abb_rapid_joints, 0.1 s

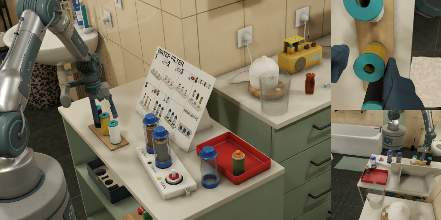R joints -66 49 97 0 34 -29, 267 526 867, 0 0 -100, -100 -9 0, 56. Torso joints 245. Base. Camera 394 -1164 1838, 7 86 -50, 99 -14 -10
MoveAbsJ [-65.7,49.0,97.1,0.2,33.8,-29.3], vmax, fine, tool0;
g_MoveTo 55.9;
Set_torso [244.6];
Set_base [0.0,0.0,0.0];

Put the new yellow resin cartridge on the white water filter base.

MoveAbsJ [-65.6,49.4,97.0,0.2,33.4,-29.5], vmax, fine, tool0;
